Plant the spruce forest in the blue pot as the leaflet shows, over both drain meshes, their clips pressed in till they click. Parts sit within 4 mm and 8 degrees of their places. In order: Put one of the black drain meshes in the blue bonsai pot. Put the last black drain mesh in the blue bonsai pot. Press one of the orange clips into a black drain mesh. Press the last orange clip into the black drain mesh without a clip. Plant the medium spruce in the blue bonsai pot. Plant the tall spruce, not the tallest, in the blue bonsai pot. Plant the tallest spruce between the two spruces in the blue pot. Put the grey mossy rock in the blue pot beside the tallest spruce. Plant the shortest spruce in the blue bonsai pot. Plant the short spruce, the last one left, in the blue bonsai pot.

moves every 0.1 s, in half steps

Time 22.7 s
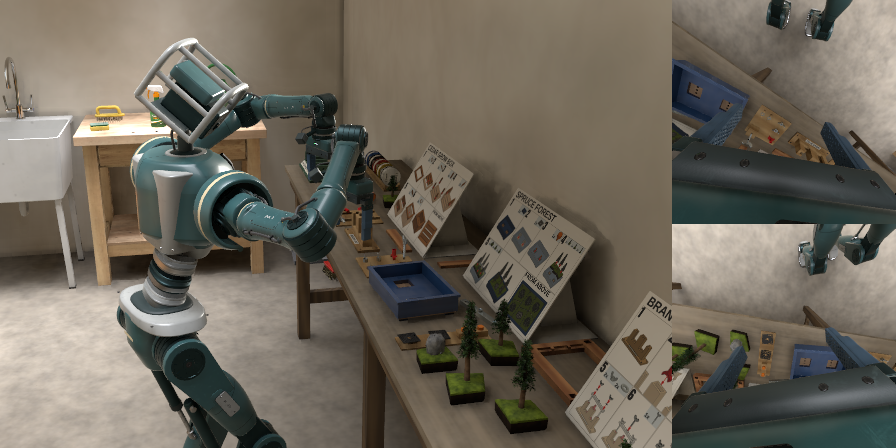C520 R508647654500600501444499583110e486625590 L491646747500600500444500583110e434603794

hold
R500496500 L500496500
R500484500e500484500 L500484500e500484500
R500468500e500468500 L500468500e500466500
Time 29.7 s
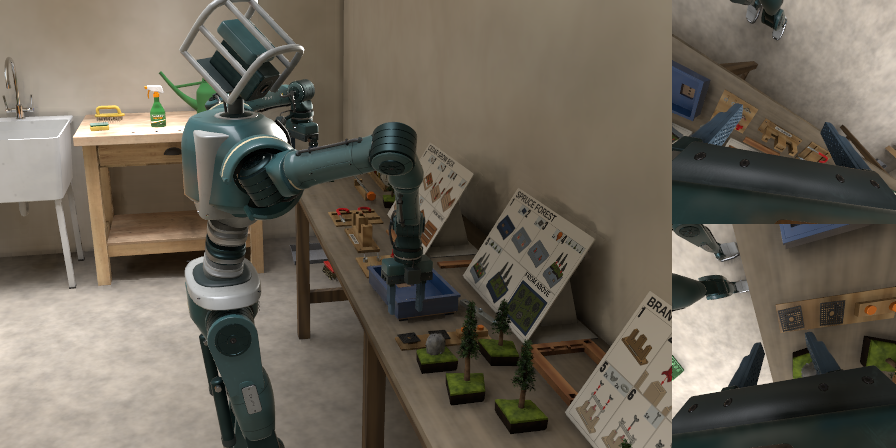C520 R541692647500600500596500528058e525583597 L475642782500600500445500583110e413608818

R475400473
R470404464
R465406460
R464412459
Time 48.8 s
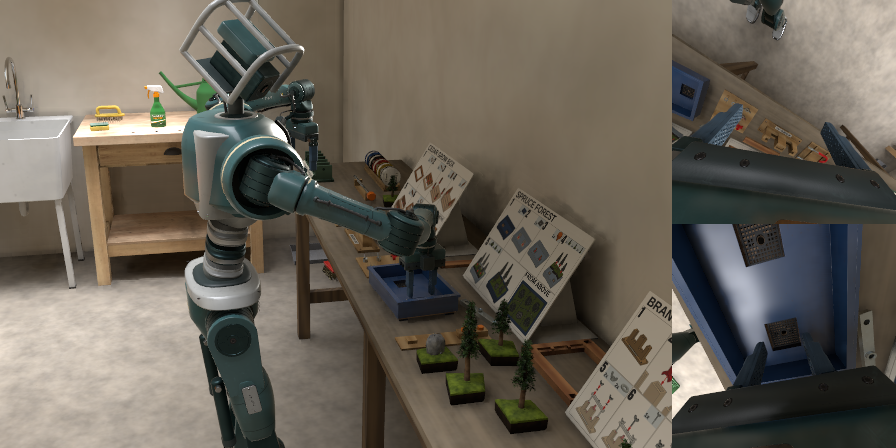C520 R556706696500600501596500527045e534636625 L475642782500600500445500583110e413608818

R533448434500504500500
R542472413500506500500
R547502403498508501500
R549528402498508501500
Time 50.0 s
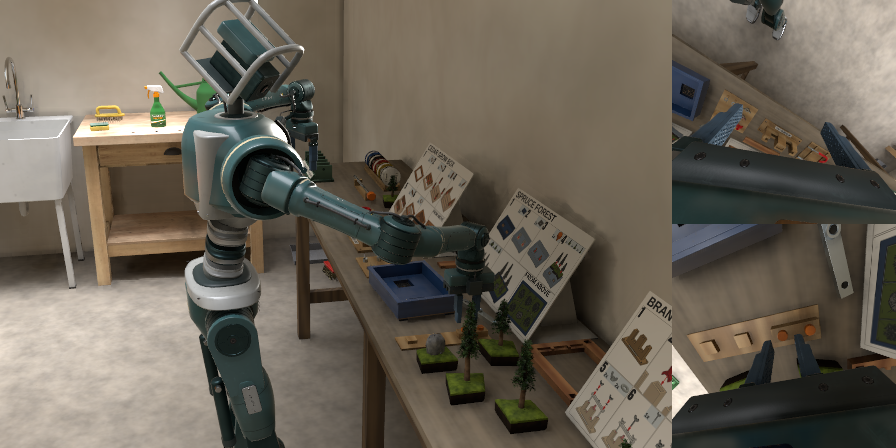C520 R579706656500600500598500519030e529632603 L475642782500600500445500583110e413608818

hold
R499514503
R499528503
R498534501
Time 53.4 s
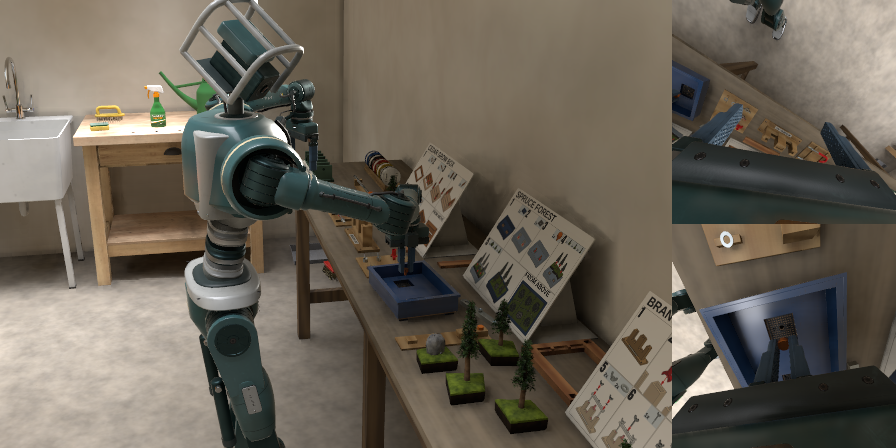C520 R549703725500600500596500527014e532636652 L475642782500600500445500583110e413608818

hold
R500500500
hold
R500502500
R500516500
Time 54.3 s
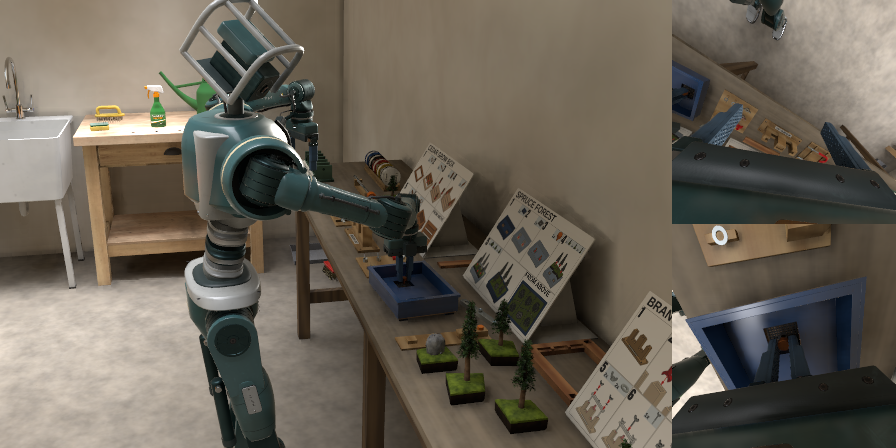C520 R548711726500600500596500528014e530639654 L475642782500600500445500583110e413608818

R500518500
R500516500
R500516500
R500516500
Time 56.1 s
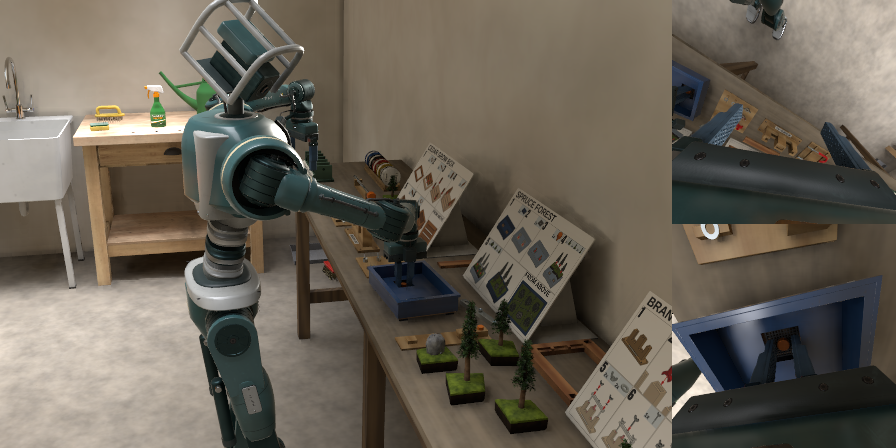C520 R548714726500600500596500528021e529640655 L475642782500600500445500583110e413608818

R504442491500500500508
R514428476500502500500
R527434452
R542452425500504500500
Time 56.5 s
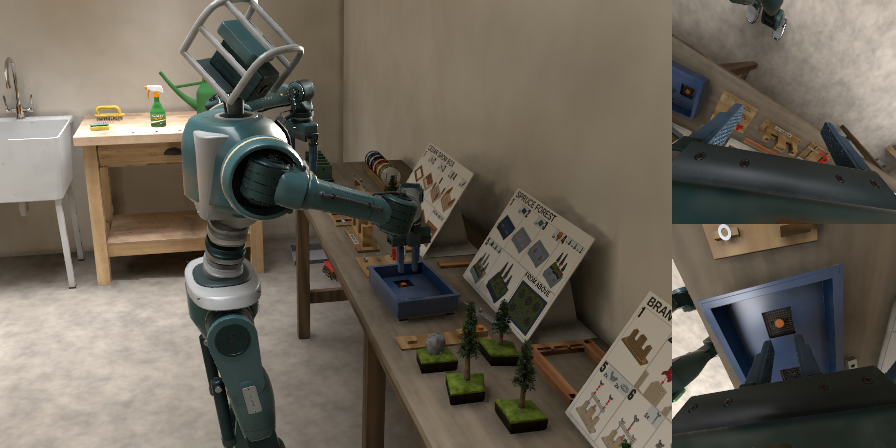C520 R550701723500600500596500527029e534634648 L475642782500600500445500583110e413608818

R552472407
R556486402501504502500
R557496404501504502500
R560506405498504501500
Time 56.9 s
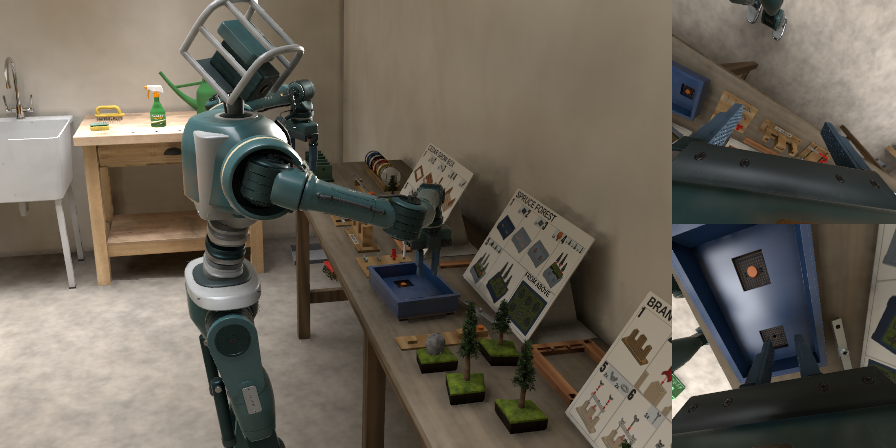C520 R562696701500600501597500524029e536631630 L475642782500600500445500583110e413608818

R562514408498504501500
R562520408
R562522408500504500500
R563524405
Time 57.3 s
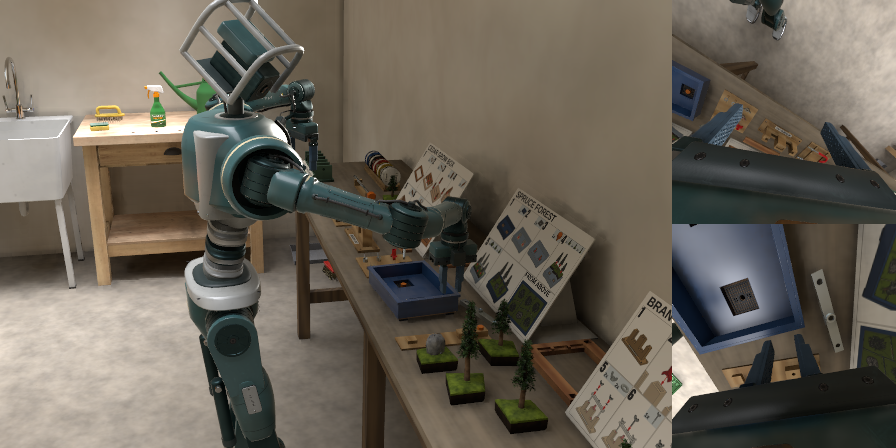C520 R573699684500600501598500522029e535631619 L475642782500600500445500583110e413608818

R559526407500504500500
R555526412
R546522424
R537516444499502498500
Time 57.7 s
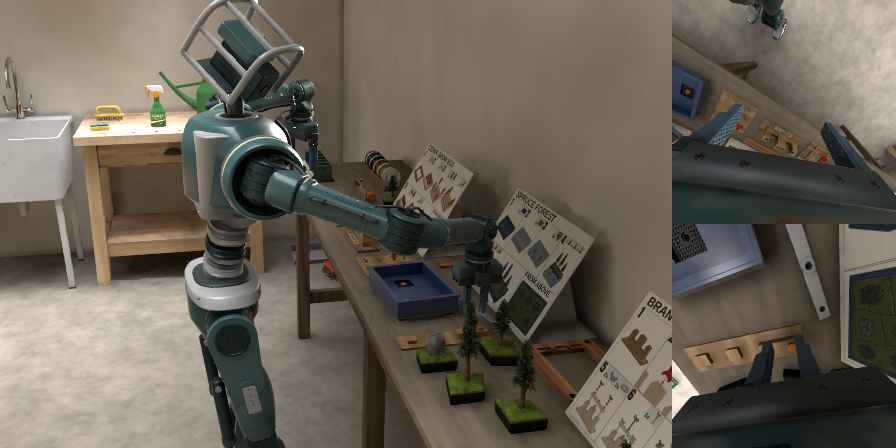C520 R586705662500600501598500520029e533632612 L475642782500600500445500583110e413608818

R522510466
R510504485
hold
hold
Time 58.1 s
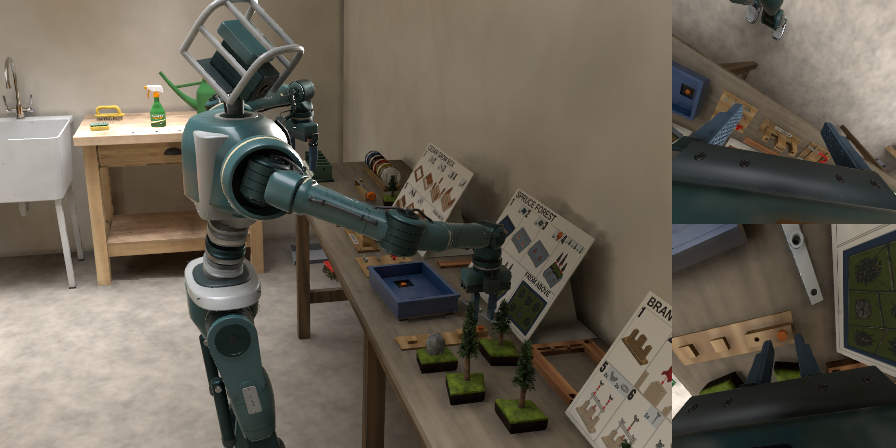C520 R589706658500600500598500519029e533632612 L475642782500600500445500583110e413608818

R499514503
R499528503
R499532503
R500526500
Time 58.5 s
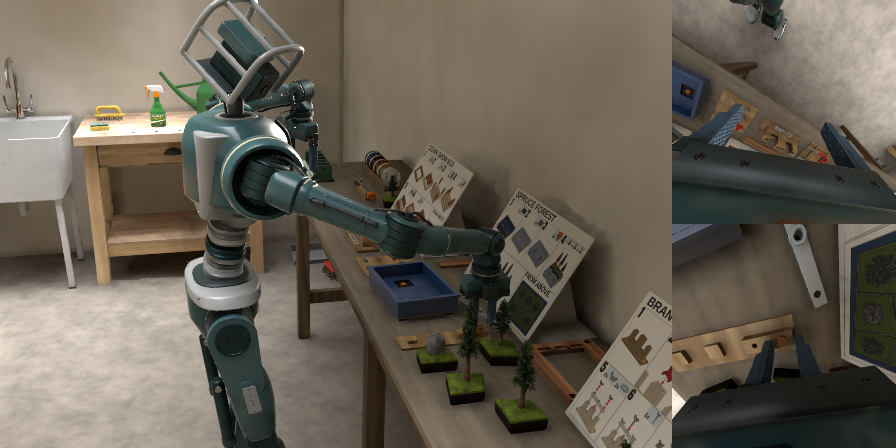C520 R589711658500600500598500519029e533634613 L475642782500600500445500583110e413608818

R498516501
hold
hold
R500500500500502500470
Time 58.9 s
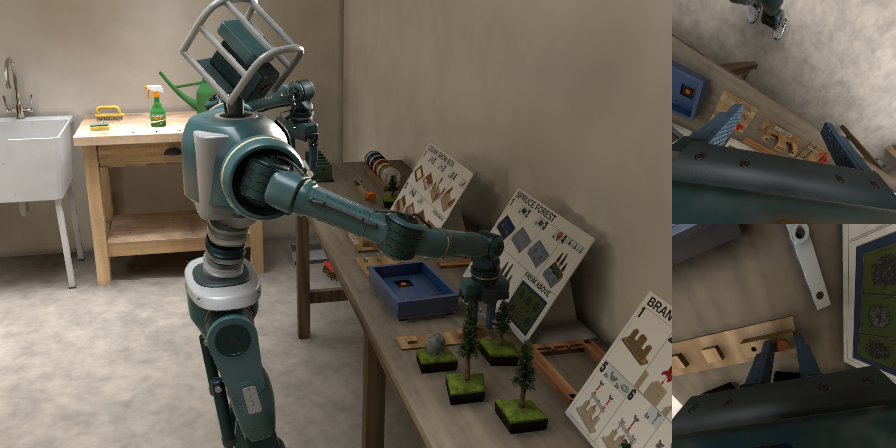C520 R589713658500600500598500519029e533635614 L475642782500600500445500583110e413608818

hold
hold
hold
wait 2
R503496501
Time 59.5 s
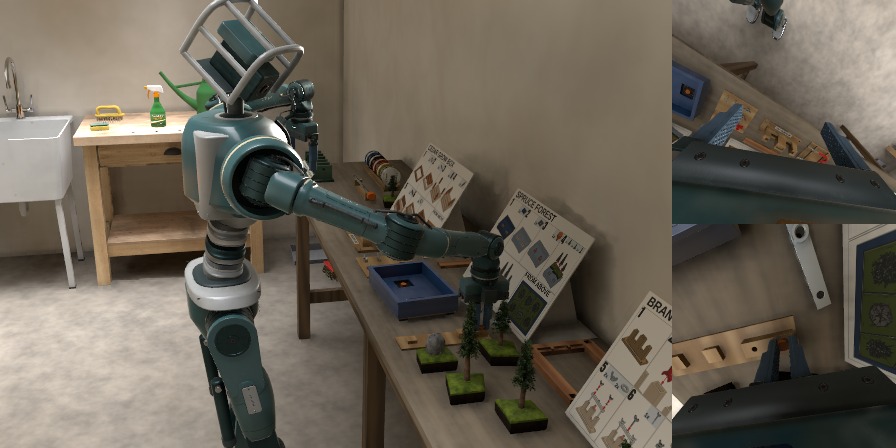C520 R589713658500600500598500518014e533635614 L475642782500600500445500583110e413608818

R502478499
R499458503
R487440517502498499500
R470436536500496500500
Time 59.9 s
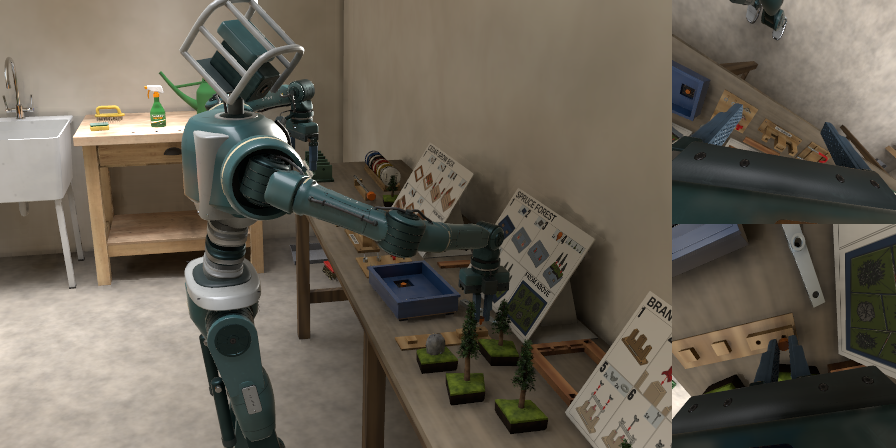C520 R589707659500600500598500518014e533632611 L475642782500600500445500583110e413608818

R454442555500494500500
R441454569499494503500
R434468578499494503500
R434480581500494500500
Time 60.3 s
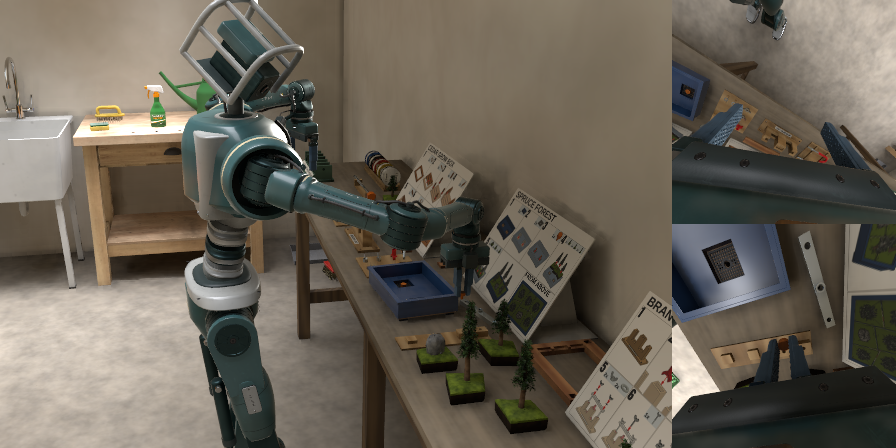C520 R579696671500600500598500522014e534628612 L475642782500600500445500583110e413608818

R433496583500496500500
R434510581500496500500
R436530572
R443542561501496502500
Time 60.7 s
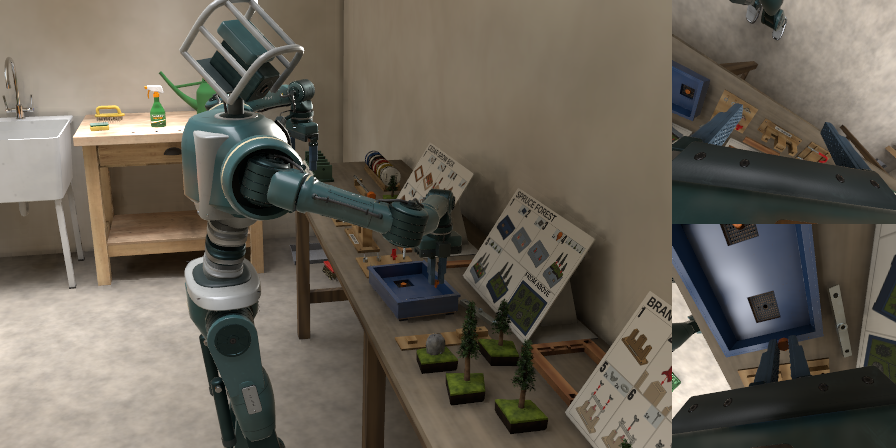C520 R563697690501600500597499525014e535631621 L475642782500600500445500583110e413608818

R456538544
R471528529
R486514515
R496506505
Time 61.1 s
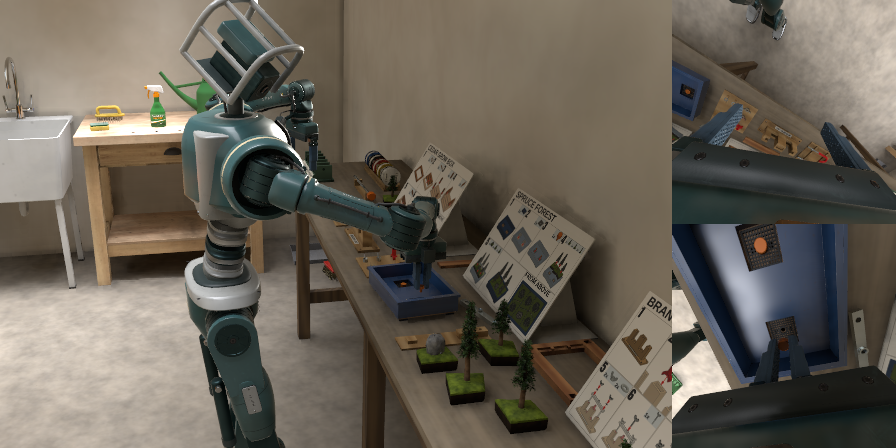C520 R556703697500600501596500527014e535635626 L475642782500600500445500583110e413608818

hold
hold
R499516498
R498532497
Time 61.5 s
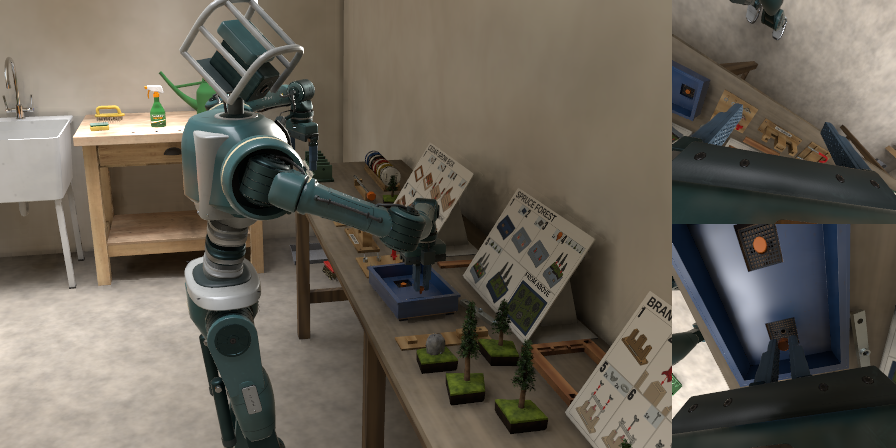C520 R556705697499600501596500526014e535635626 L475642782500600500445500583110e413608818

R499538498
R500532500
R498526501
R498518501
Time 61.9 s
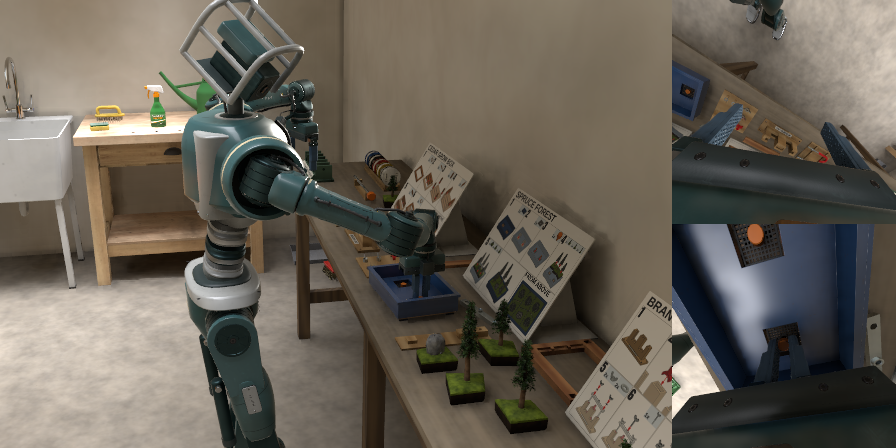C520 R556711697499600501596500527014e534638627 L475642782500600500445500583110e413608818

R500516500
R502516499
R500516500
R500516500
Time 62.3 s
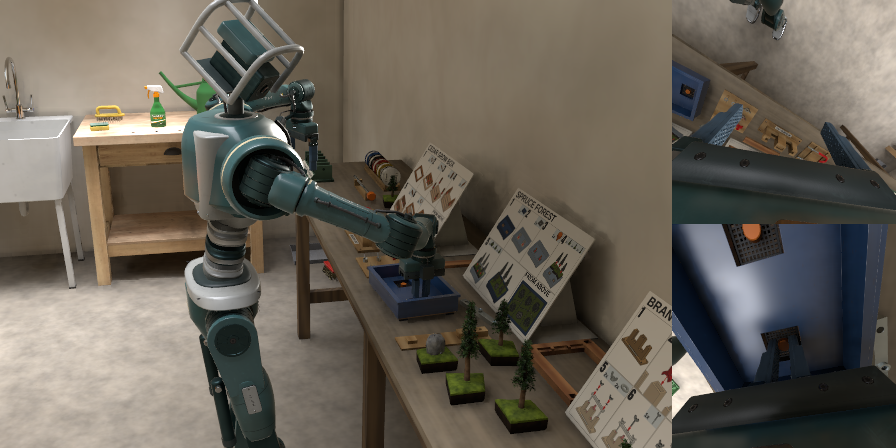C520 R556714697500600501596500527014e533640628 L475642782500600500445500583110e413608818

hold
hold
R500506500500498500500
R500500500
